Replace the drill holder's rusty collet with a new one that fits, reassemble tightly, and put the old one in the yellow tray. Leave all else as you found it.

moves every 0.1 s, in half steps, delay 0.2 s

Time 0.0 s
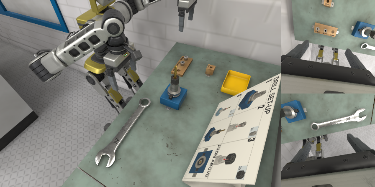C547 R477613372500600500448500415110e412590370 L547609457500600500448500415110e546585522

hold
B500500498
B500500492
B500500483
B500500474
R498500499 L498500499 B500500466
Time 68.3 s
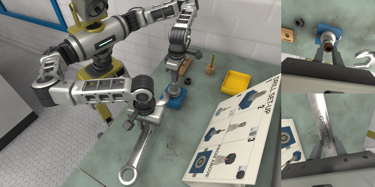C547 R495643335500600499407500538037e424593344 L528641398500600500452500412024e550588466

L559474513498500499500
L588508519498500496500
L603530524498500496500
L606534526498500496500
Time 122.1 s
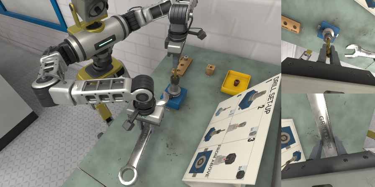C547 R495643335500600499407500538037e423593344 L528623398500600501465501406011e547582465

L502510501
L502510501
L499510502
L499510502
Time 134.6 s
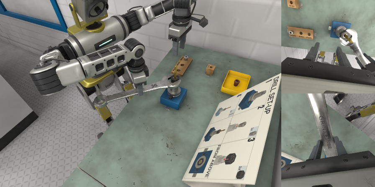C547 R487644384499600500475500597037e425584348 L533618416500600500441500419052e551585482

R490494497e490492499
R488494495
R488496495
R488496495
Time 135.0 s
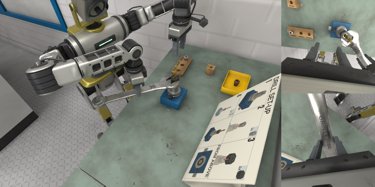C547 R485644383499600500475500597037e423584347 L533618416500600500441500419052e551585482

hold
hold
R497494500 L500500503500500500513
R488494493 L508502509498500496500
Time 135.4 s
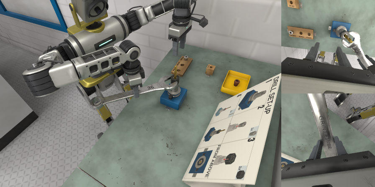C547 R483644382499600500475500597037e421584346 L533618416500600500441500419052e551585482

R477496484 L518504515494500492525
R465494476 L531506526490500487500
R460494469 L541510535489500483500
R472494474499508502500 L544512537487500481500
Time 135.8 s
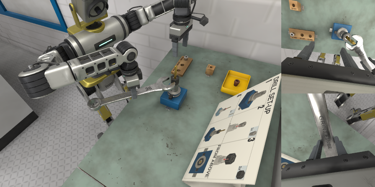C547 R479644379499600500474500596037e416584345 L537619419505600496441500419079e552586488

R487496481500518503500 L543510536485500480500
R498496480500536503500 L544510537485500480500e494522566
R502496470500548500500 L543512539487500481505e490522565
R505498463500556500500 L535510532489500485500
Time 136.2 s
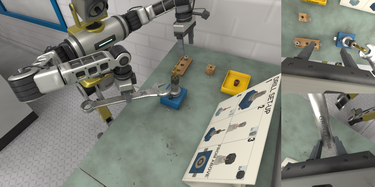C547 R475643375497600500483499599037e411585343 L545621426518598487441500419079e552590497

R508500462500556503500 L525506523493500489497
R507504467500558503500e496494502 L513502513497500495500
R504506470500558500500e494494500
R502510470498558499500e493498499
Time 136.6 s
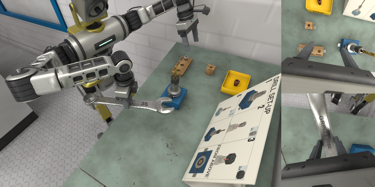C547 R476645366496600502530499595037e410585343 L552622432527594480441500419080e550595510

R502514470500556500500e494504498 L500500500
R502518473500556500500e494506498
R502518476500556500500e494504498
R498518480498556499500e491502498
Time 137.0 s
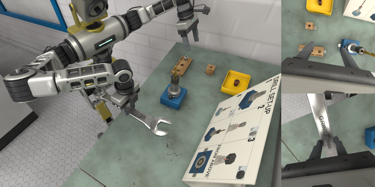C547 R477648360497600503568499573037e408585343 L553622432527594480441500419080e550595510

R494518482500558500500e491502498
R493518486500558500500
R492518491500558500500
R490520494500556500500
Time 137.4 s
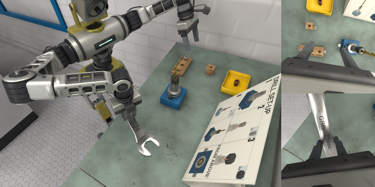C547 R476653356499600504593499537037e406586342 L553622432527594480441500419080e550595510

R488522495500556500500
R484524500500558500500
R483522504500558500500
R484522507500556500500
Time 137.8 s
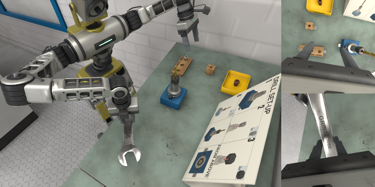C547 R473659355501600504600499494037e403587341 L553622432527594480441500419080e550595510

R484522507500554500500e493496502
R488520505500546500500
R490516502500536500500
R493518502499520502500
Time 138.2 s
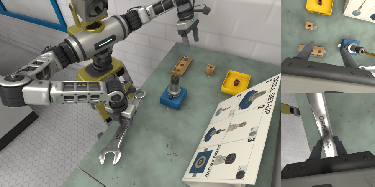C547 R470665356502600504589499455037e401587341 L553622432527594480441500419080e550595510

R493524502
R496530502
R497532500
R498528499
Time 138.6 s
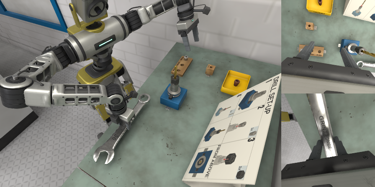C547 R469671356502600503585500447037e402590341 L553622432527594480441500419080e550595510

R500520500
R500510503
R499506502500502500522
R500502500
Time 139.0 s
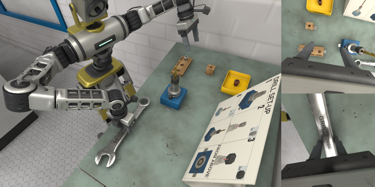C547 R469676356502600503585500447037e403592340 L553622432527594480441500419080e550595510

hold
hold
hold
hold
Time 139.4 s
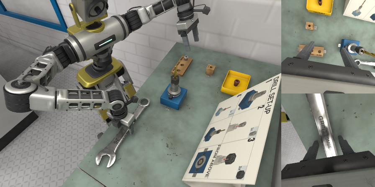C547 R469676356502600503585500447059e403592340 L552622432527594480441500419080e550595510

R499486502500500500513
R497466500497500500520
R495438496496500502500
R493414496496500505500e481456513
R489402501497500503500e476452516
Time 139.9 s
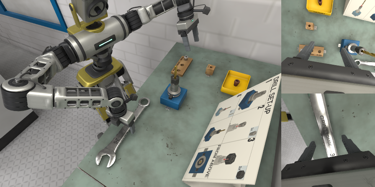C547 R468672356502600502585499447079e402591340 L552622432527594480441500419080e550595510

R486398507
R480398512499500502500
R476400513
R476404513
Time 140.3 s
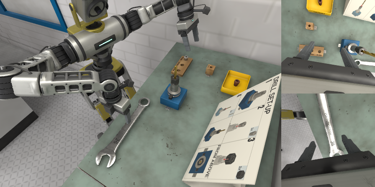C547 R466651357501600500585499447079e397582343 L552622432527594480441500419080e550595510

R481410510
R487432510
R489460509
R493482505
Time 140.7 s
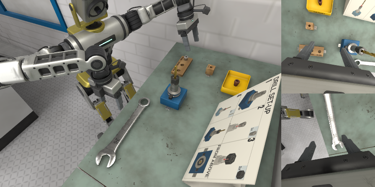C547 R461629360500600500585499447079e389574348 L552622432527594480441500419080e550595510

hold
hold
hold
hold
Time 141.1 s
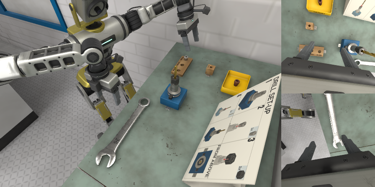C547 R460627361500600500585500447079e389574348 L552622432527594480441500419080e550595510

hold
hold
hold
hold
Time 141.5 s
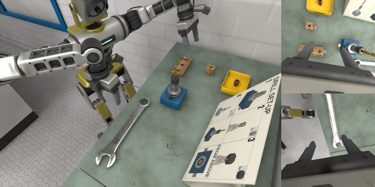C547 R460627361500600500585500447079e389574348 L552622432527594480441500419080e550595510

hold
hold
hold
hold
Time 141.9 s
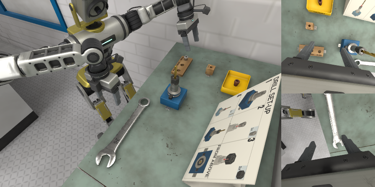C547 R460627361500600500585500447079e389574348 L552622432527594480441500419080e550595510

done
